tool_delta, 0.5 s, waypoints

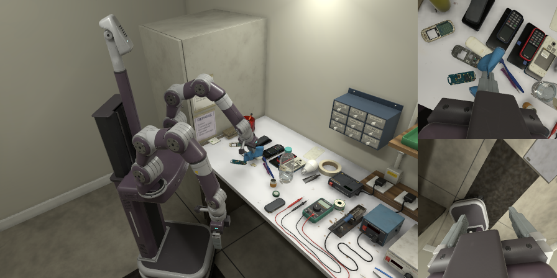R -43 1002 750, 0 100 0, -21 0 -98, 94. L 155 929 1230, 26 91 33, 79 -1 -61, 3. Camera 1030, -5 56 83, 100 9 0

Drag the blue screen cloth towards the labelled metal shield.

R500500500 L390533474499499500497
